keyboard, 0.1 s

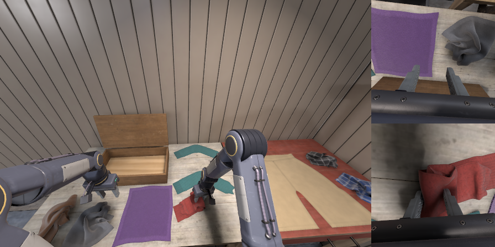R 82 770 351, -17 98 -5, -94 -17 -29, 38. L -338 575 281, 0 100 0, -100 0 -7, 50. Base. Camera 796, 0 56 83, 100 0 0

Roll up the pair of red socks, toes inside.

R> a4 s1 x4
